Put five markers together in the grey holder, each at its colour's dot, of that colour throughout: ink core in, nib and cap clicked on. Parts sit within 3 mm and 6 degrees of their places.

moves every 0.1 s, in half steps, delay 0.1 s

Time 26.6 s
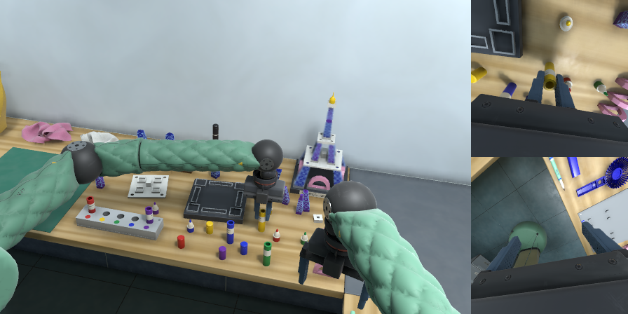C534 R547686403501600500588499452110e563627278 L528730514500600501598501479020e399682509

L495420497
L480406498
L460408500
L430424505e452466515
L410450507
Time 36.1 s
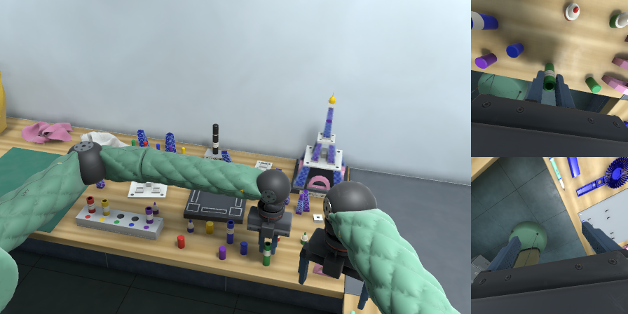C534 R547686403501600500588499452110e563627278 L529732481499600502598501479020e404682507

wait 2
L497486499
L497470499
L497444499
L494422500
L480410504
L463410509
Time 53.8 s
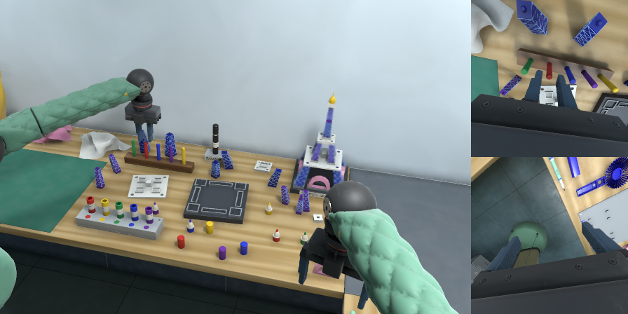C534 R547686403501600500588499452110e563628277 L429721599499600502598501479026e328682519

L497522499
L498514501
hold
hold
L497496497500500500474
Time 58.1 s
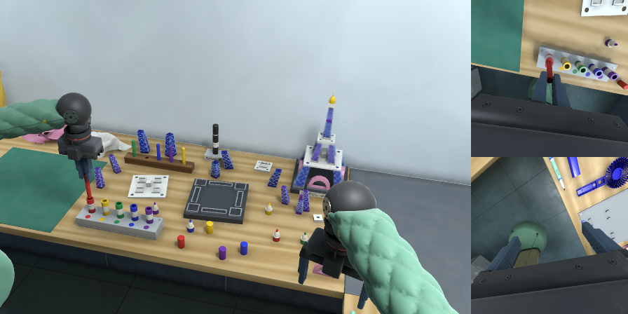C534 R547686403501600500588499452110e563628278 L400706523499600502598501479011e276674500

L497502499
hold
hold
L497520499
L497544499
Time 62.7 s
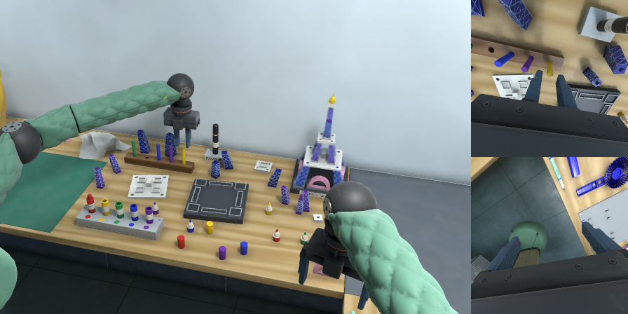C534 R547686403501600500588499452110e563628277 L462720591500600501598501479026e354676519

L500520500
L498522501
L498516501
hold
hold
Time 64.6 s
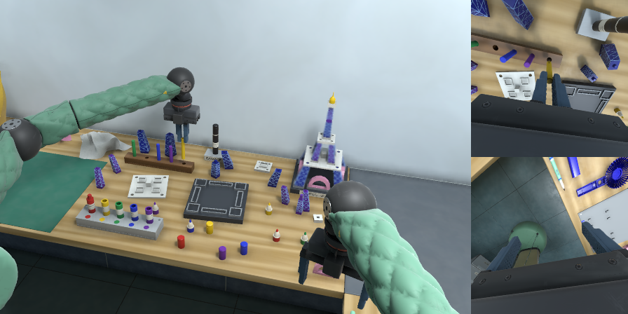C534 R547686403501600500588499452110e563628277 L461709589499600501598501479011e353671519

L450434434
L440454422
L436466415e421492495
L435468413
L433468414
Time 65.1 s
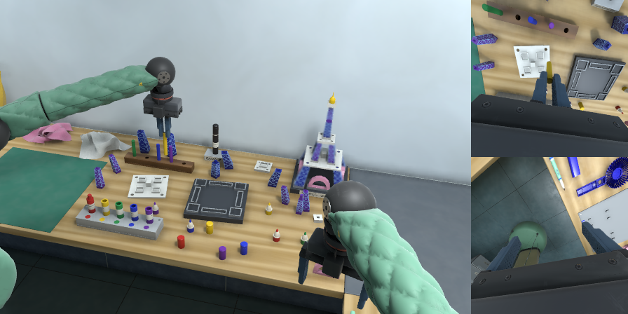C534 R547686403501600500588499452110e563628277 L447697569500600502598501479011e330667518

L436470415
L436470415
L437472419
L437472417e438494484
L436474415e440490481
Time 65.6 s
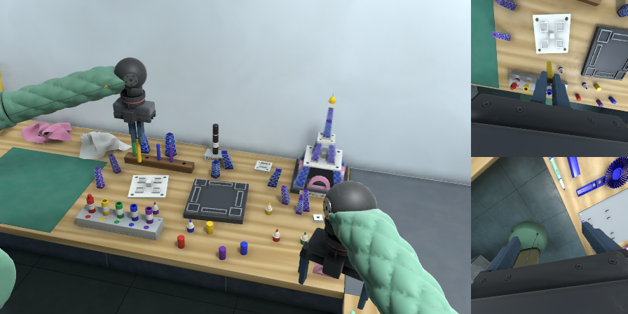C534 R547686403501600500588499452110e563628277 L430689547500600502598501479011e309666513

L435478411
L433484414
L438512421
L444540427
L461562447e460526485
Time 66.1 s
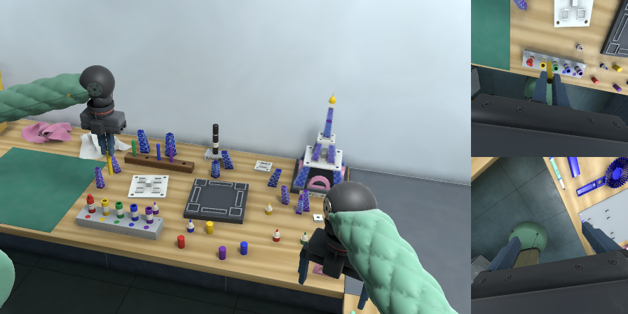C534 R547686403501600500588499452110e563628278 L414690526500600502598501479011e291668507

L475570466
L488558483
L495538491500500500500
L497516497
hold
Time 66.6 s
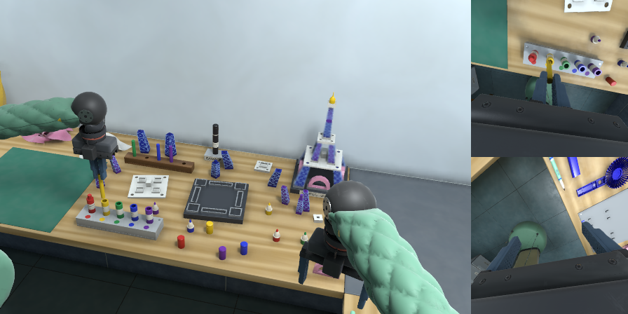C534 R547686404501600500588499452110e563628278 L411703521499600502598501479011e285673505

hold
hold
L501502497
L503508497
L503514497
L499516498
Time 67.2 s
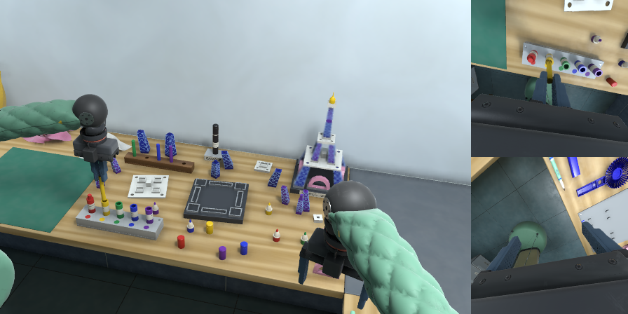C534 R547686403501600500588499452110e563628278 L411705521499600501598501479011e286673506

L497510499
hold
hold
hold
L499520498
L499544498
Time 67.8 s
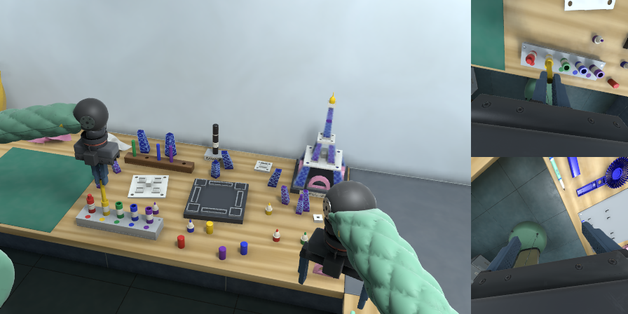C534 R547686403501600500588499452110e563628278 L412710520499600502598501479011e286675506

L499562498e503524503
L500566500e501520502
L498550501e501518502
L498526501500500500515
L497510499500500500512
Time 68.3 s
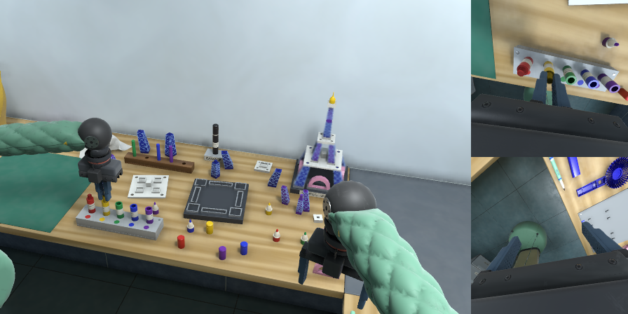C534 R547686403501600500588499452110e563628278 L412722521499600502598502479011e285679506

hold
hold
hold
hold
hold
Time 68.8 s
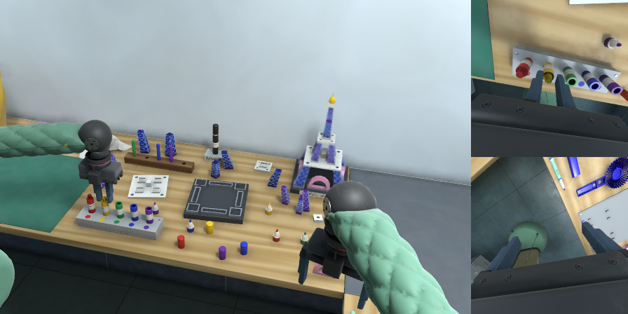C534 R547686403501600500588499452110e563628278 L412723521499600501598502479023e285680506

hold
L499482498500500500503
L498464501
L500438513
L503422529
L504426553
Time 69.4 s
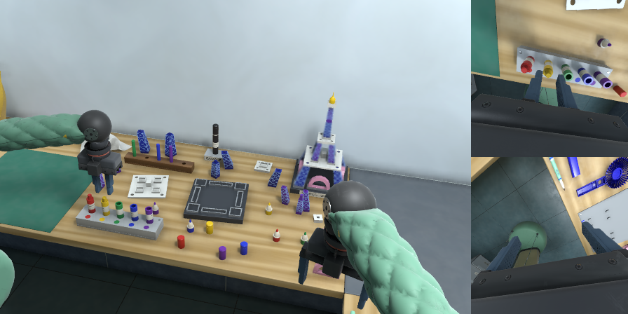C534 R547686403501600500588499452110e563628278 L412711524499600501598501479026e287676506

L503446577e526478511
L503468591
L504482599
L503494597502500499500
L502494596
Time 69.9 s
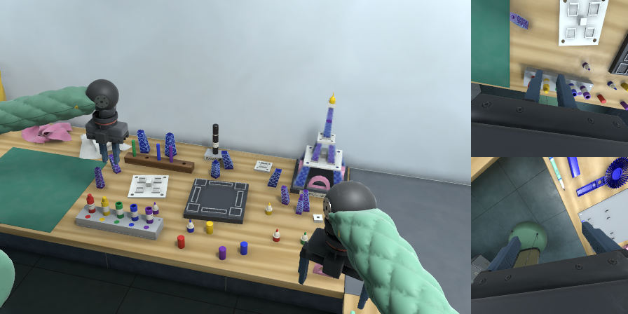C534 R547686404501600500588499452110e563628278 L414704548499600501598501479026e294673509

L502490600
L504488599e547492517
L502490602
L502494602
L502496600
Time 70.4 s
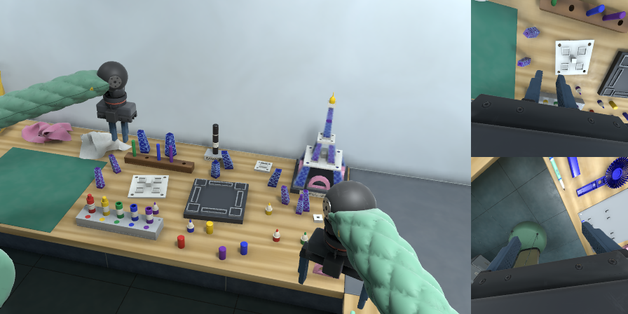C534 R547686403501600500588499452110e563628277 L415702575499600501598501479026e305671513

L504500599
L504514593
L506534588
L505558570
L503572545
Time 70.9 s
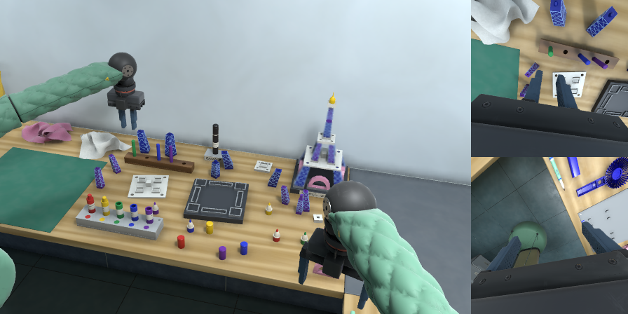C534 R547686403501600500588499452110e563628277 L417708599499600501598501479026e319674517

L499562523
L498542507e516520505
L498520501e511508501
hold
hold
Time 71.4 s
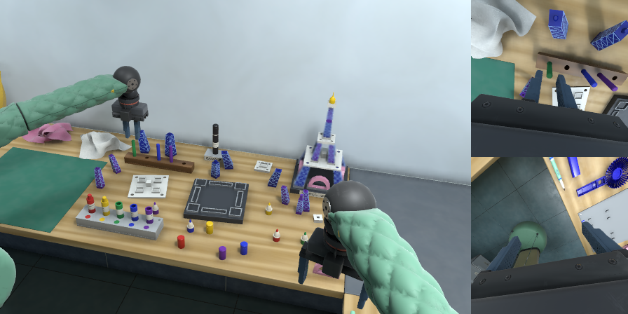C534 R547686403501600500588499452110e563629277 L418719602499600502598501479026e320677517

hold
L497506497
L498514494
L499522496
L497524499
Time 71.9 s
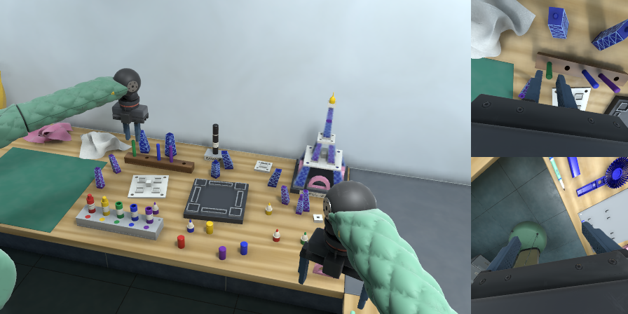C534 R547686403501600500588499452110e563628277 L418723602499600502598501479026e320678517

L497516499
hold
hold
L497498497500500500474
L497498499
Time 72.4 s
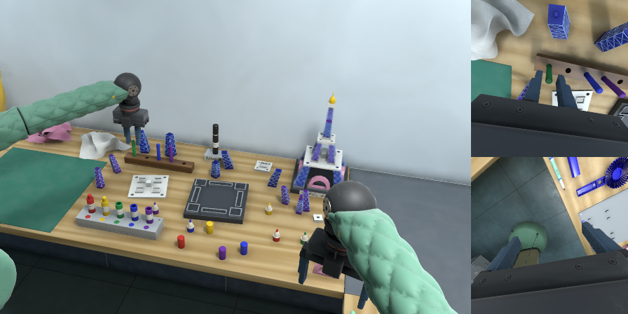C534 R547686403501600500588499452110e563628277 L418724602499600502598501479026e319679517

hold
hold
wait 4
L497486499
L497470499
L497446497
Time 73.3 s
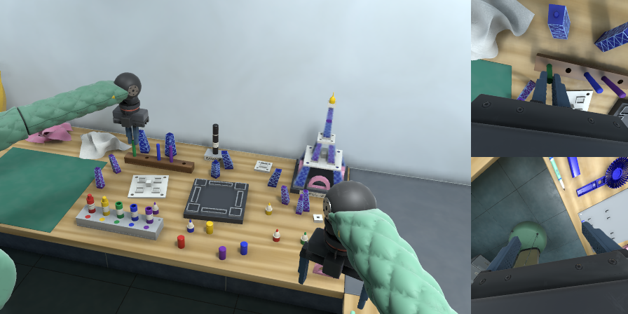C534 R547686403501600500588499452110e563628277 L418723602499600502598502479011e320678517

L498426492
L501412475
L502416451
L502432426
L503452409
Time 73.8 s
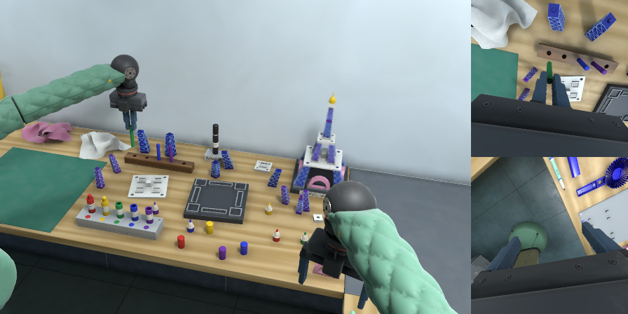C534 R547686403501600500588499452110e563628277 L418702592499600503598502479011e316671516

L505464402
L507468400e472490492
L506470398e477488493
L504472398
L503472396
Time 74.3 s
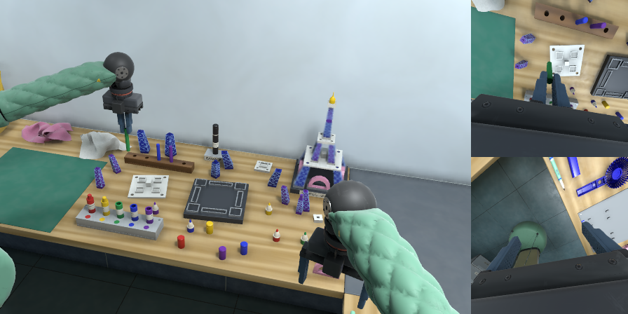C534 R547686403501600500588499452110e563628277 L420694568499600503598502479011e305668513

L502470399
L502470399
L503474401e490488495
L504478398
L502484399
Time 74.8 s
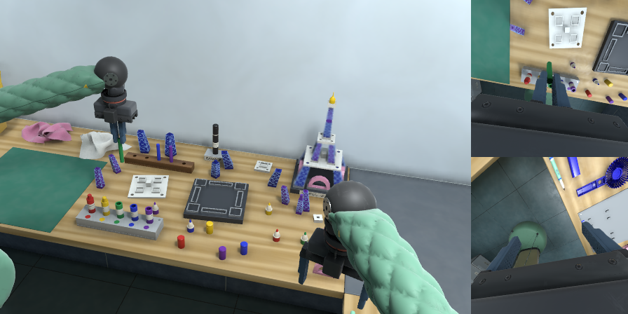C534 R547686403501600500588499452110e563628277 L421687541499600503598502479011e300665510

L501510403
L502538413
L501562437
L500574458e494526502
L498560482
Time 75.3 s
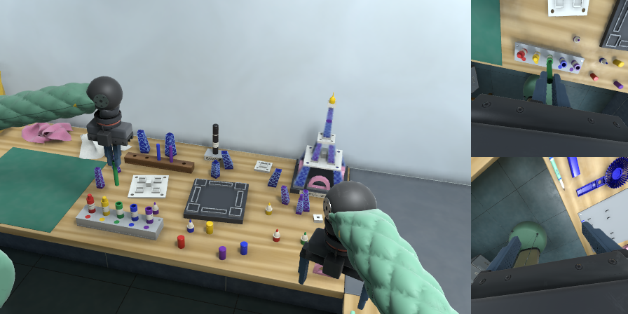C534 R547686403501600500588499452110e563628278 L422698519499600502598502479011e297669510

L498536494
L497514499
hold
hold
L499504498
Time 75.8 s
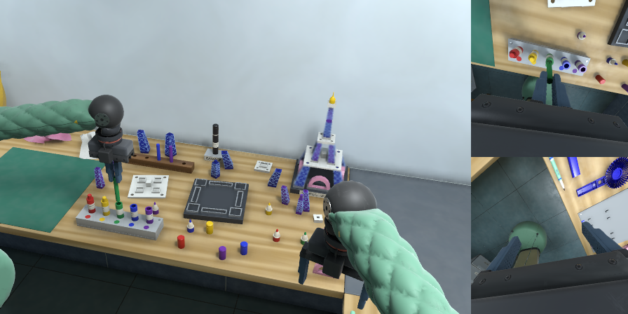C534 R547686403501600500588499452110e563628278 L422703518499600502598502479011e296671510

L501510497
L499516498
L497518499
L497512499
hold
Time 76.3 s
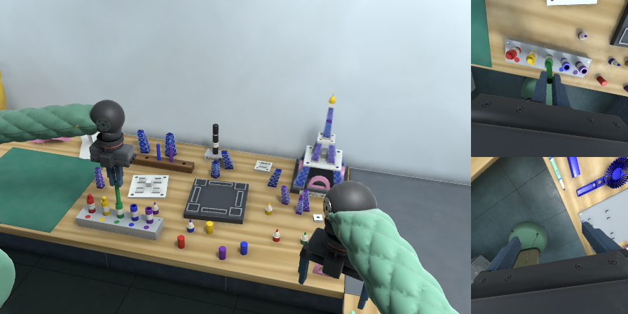C534 R547686403501600500588499452110e563628278 L423707518499600502598502479011e296672510

hold
L497516499
L496540499
L497562499
L499568498
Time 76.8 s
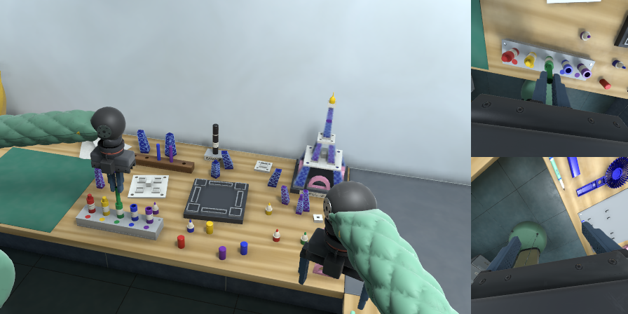C534 R547686403501600500588499452110e563628278 L423715518499600502598502479011e296676510

L499552498
L497526499499500498515e503512501
L497508499499500498512e503504501
Le507500502
L497498499
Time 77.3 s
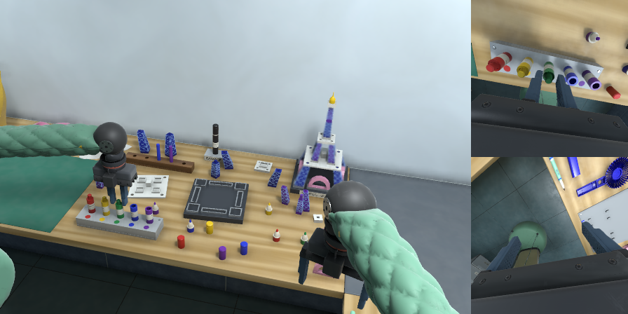C534 R547686403501600500588499452110e564628278 L423723518499600502598501479023e295679510

hold
hold
hold
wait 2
L498482501500500500503
L499464503
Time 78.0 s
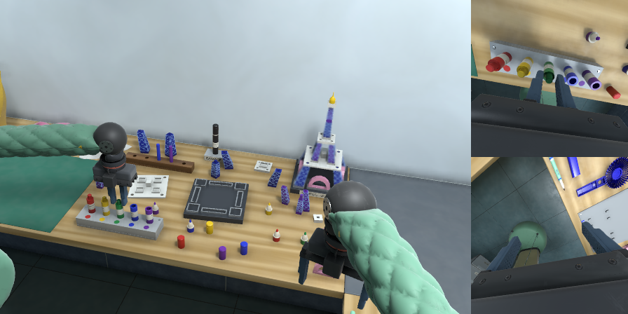C534 R547686403501600500588499452110e563628278 L423722518499600501598501479023e295678510

L502438512
L504422528
L508426552
L512446572e530478509
L515466588
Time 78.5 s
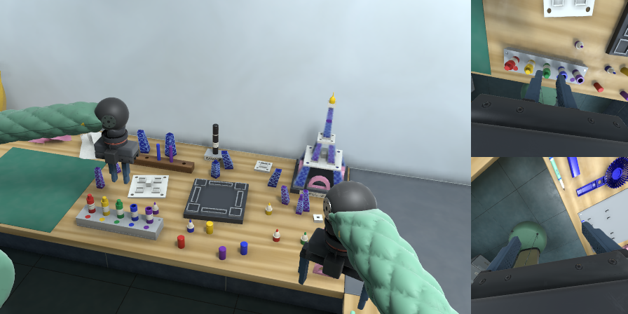C534 R547686403501600500588499452110e563628278 L425705529499600501598501479026e299672511

L517482595
L516492598
L516494598
L518494597e553496515
L519496597e559494515
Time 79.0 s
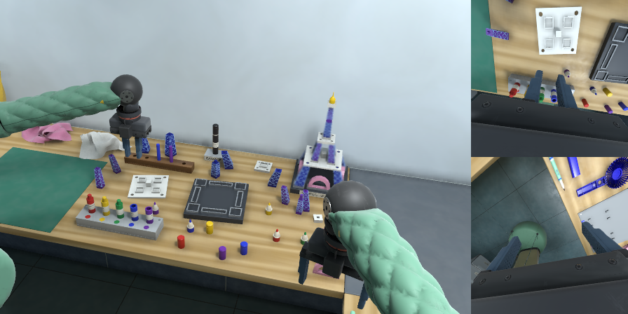C534 R547686403501600500588499452110e563628278 L431703558499600501598501479026e310671515

L521494596
L521492594
L519490597
L517496595
L518512591
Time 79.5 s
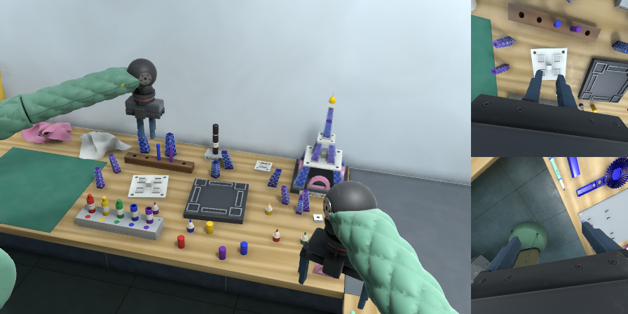C534 R547686403501600500588499452110e563628277 L437702581499600500598501479026e326670518

L516534585
L512560565
L508574546
L501564525
L498542507
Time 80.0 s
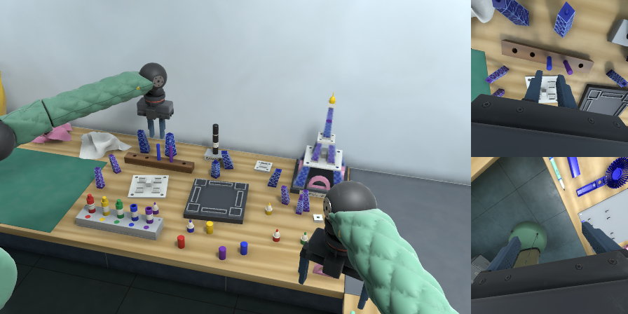C534 R547686404501600500588499452110e563628277 L440716597499600501598501479026e337676519

L496520499
L497506499
hold
hold
L497506499
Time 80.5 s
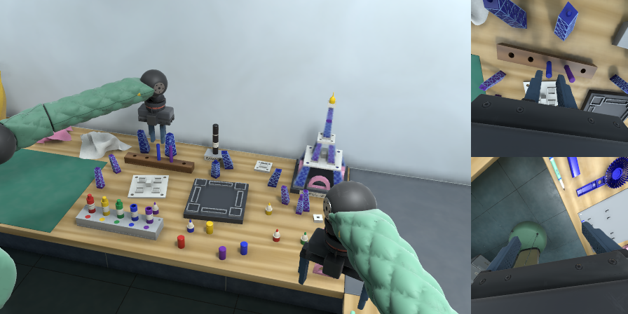C534 R547686403501600500588499452110e563628277 L440719597499600501598501479026e337677519

L497514497
L497520497
L497522499e513506500
L497514499e515508502
Le518506503
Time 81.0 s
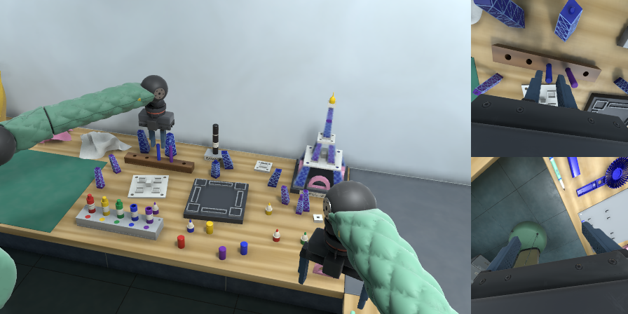C534 R547686403501600500588499452110e563628277 L440724597499600501598501479026e336678519

hold
L496498499500500500474
hold
hold
hold
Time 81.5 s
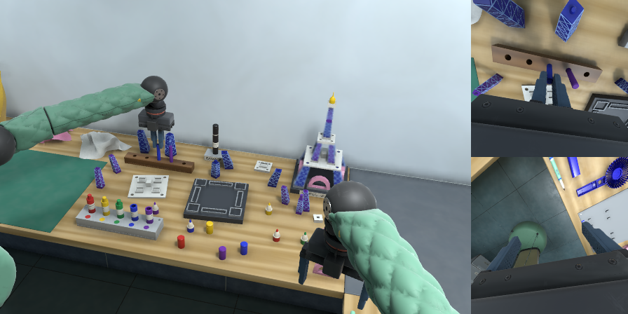C534 R547686403501600500588499452110e564628277 L440724597499600501598501479011e336678519

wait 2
L497484499
L497470499
L499446496
L498426492
L497410478
